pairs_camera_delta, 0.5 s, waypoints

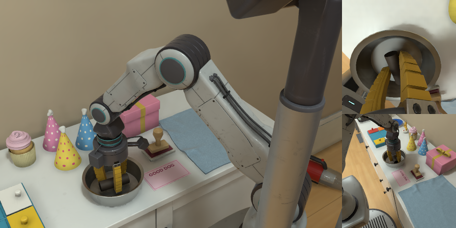R -157 187 1114, -1 82 57, -43 -52 74, 39. Camera 810, 1 -82 -57

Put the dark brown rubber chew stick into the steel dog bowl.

position x=+0 y=+4 z=+3 rotation rx=+0.1 ry=+0.0 rz=+0.1 grip=+25
